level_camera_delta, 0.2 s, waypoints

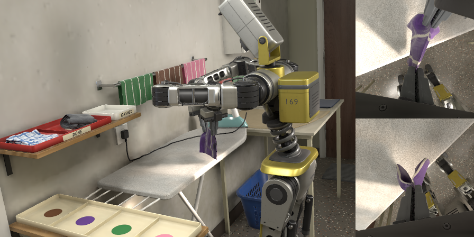R 78 502 1802, 11 98 -19, 92 -3 38, 3. L 109 495 1712, -6 97 24, 91 -4 40, 3. Base. Camera 1513, -2 24 97, 99 10 0

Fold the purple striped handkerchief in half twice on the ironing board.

R522496479501515498503 L510495476500515498497 B499500500
